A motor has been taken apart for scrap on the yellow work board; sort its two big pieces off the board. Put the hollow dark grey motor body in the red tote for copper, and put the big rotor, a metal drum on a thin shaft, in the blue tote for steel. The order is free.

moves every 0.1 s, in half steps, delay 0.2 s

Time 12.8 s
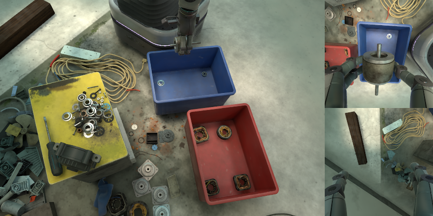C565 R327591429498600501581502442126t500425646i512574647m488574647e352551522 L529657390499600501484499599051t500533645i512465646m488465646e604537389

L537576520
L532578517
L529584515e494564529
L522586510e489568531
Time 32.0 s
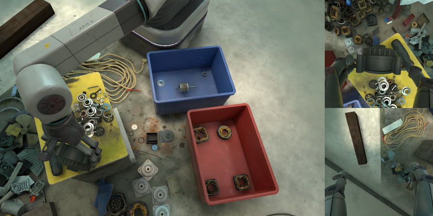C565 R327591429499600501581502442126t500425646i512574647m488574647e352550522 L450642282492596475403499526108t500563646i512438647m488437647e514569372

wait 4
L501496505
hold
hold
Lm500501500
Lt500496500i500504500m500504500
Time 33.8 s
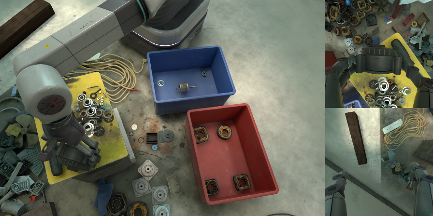C565 R327591429499600501581502442126t500425646i512574647m488574647e352550522 L450642282492597475404499527094t500557646i512445647m488447647e514569372

L502496504t500499500m500501500
Lt500493501i500508501m500506501
Lt500481500i500517500m500515500
Lt500470497i500525499m500525498
Lt500470497i500524499
Lt500469496i500526498m500526498
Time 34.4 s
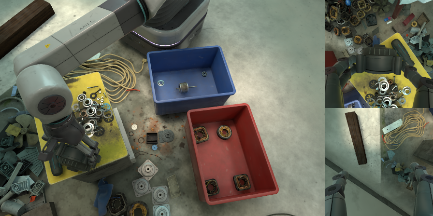C565 R327591429499600501581502442126t500425646i512574647m488574647e352550522 L450642282492597475404499527087t500553646i512448647m488450647e514569372

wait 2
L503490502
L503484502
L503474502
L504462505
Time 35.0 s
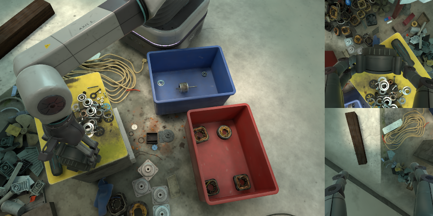C565 R327591429499600501581502442126t500425646i512574647m488574647e352550522 L450642282492597475404499527086t500552646i512448647m488451647e514569372

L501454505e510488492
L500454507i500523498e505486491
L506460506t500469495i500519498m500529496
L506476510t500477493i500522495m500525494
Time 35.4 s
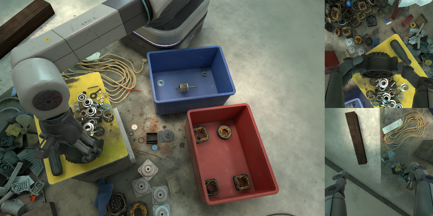C565 R327590429498600501582502442126t500425646i512574647m488574647e352550522 L450636282492596474404499527055t500535645i512465646m488461647e518570370

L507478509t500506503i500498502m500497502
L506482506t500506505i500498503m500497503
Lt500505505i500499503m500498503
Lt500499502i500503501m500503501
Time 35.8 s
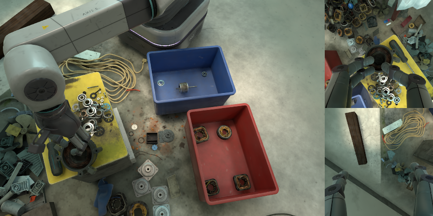C565 R327591429499600501581502442126t500425646i512574647m488574647e352550522 L451631283492596475404499527021t500518642i512479645m488481644e521569369

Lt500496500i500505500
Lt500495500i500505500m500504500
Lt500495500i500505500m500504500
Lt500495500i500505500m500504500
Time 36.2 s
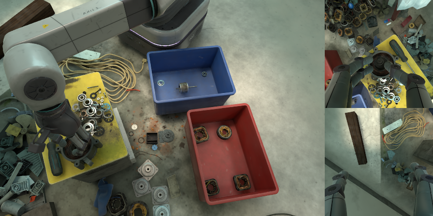C565 R327591429499600501581502442126t500425646i512574647m488574647e352550522 L451631283492597475404499527022t500520645i512480647m488481646e521569369

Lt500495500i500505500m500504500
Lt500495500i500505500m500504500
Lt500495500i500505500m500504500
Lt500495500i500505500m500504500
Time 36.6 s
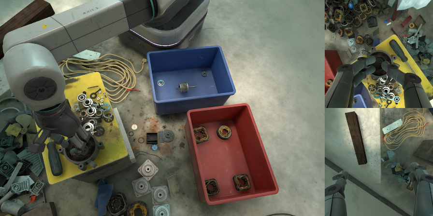C565 R327591429499600501581502442126t500425646i512574647m488574647e352550522 L451631283492597475404499527011t500513645i512486647m488485646e521569369

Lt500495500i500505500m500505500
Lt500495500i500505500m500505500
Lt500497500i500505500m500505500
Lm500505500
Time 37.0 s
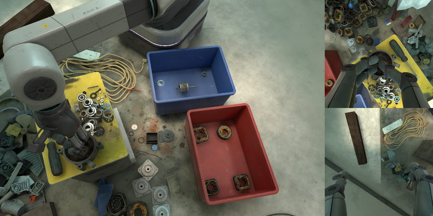C565 R327591429499600501581502442126t500425646i512574647m488574647e352550522 L451631283492597475404499527000t500507645i512491647m488490646e521569369

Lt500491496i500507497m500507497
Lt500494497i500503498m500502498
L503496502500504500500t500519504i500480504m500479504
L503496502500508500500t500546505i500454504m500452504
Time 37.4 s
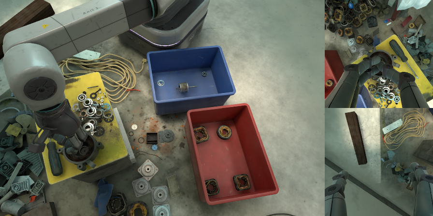C565 R327591429499600501581502442126t500425646i512574647m488574647e352550522 L451631283492597475404499527000t500504645i512496646m488495646e521569369

L502496504499512497500t500560501i500447501m500445501
L502498504499518497500t500544497
L502498504500522496500t500525495i500475495m500477495
L502498504500526496500
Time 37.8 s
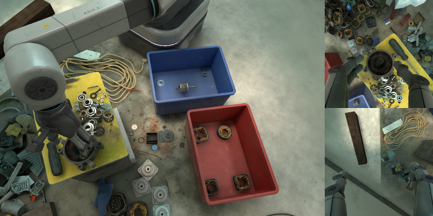C565 R327591429499600501581502442126t500425646i512574647m488574647e352550522 L451630283492597475406500534082t500551650i512452651m488450650e522569369

L501498505500530496500
L504498505500532496500
L501498505500534496500
L501498505500534496500
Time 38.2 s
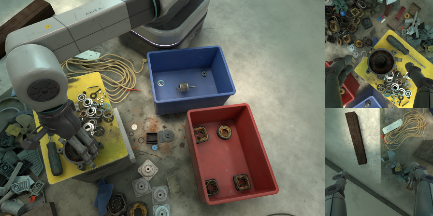C565 R327591429499600501581502442126t500425646i512574647m488574647e352550522 L451631284490597477415503552113t500566646i512436647m488435646e523568369

L501498505501534494500
L504498505500534493500
L503498506499534495500
L504500505500534496500
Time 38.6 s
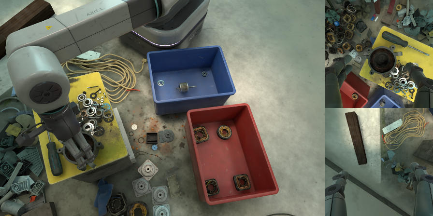C565 R327591429499600501581502442126t500425646i512574647m488574647e352550522 L451631285489597480431507572114t500566645i512435646m488435646e523567368

L504498505501534494500
L501498505501534494500e487484495
L501498505500534496500
L504496505500534496500
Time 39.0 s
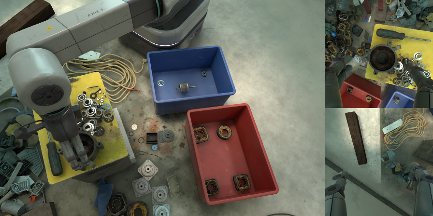C565 R327591429498600501581502442126t500425646i512574647m488574647e352550522 L451632286489598483452509587114t500566645i512435646m488435646e524567367

L503498506501534494500
L502498504500534493500
L501498505499534495500
L500498507500534496500
